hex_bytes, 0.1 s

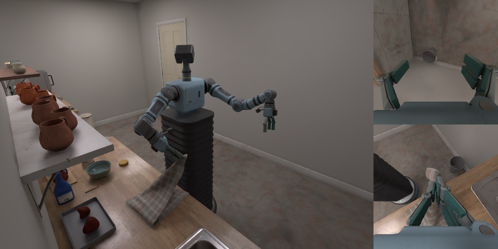R -65 520 840, 63 76 14, 21 0 -98, 2. L 509 558 1180, -4 97 -26, 63 22 75, 114. Camera 1678, -2 39 92, 100 4 0

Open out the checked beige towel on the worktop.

8D47FB7908028B17F5F6F7EA7FF7EE8A77A37A1179
